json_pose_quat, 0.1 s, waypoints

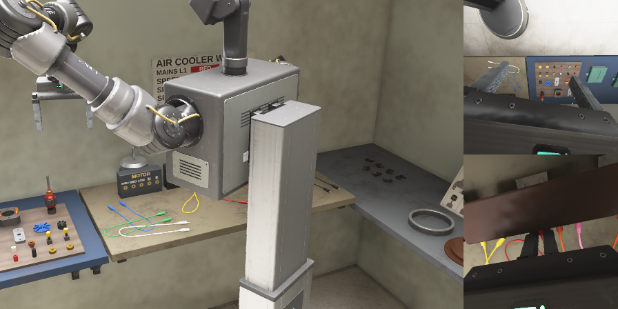R 476 -521 54, 17 -9 -98, -44 -90 0, 11. L 356 304 506, 0 0 -100, 64 77 0, 110. Base. Camera -737 1062 969, 55 -74 -39, -80 -60 2
{"right": {"position": [0.476, -0.521, 0.054], "rotation": [0.023, 0.969, -0.227, 0.091], "gripper": 0.011}, "left": {"position": [0.356, 0.304, 0.506], "rotation": [0.002, 0.342, 0.940, 0.000], "gripper": 0.110}, "base": [0.000, 0.000, 0.000]}

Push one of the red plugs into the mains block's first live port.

{"right": {"position": [0.472, -0.519, 0.053], "rotation": [0.022, 0.967, -0.230, 0.105], "gripper": 0.007}, "left": {"position": [0.358, 0.302, 0.506], "rotation": [0.001, 0.335, 0.942, -0.001]}, "base": [0.000, 0.000, 0.001]}
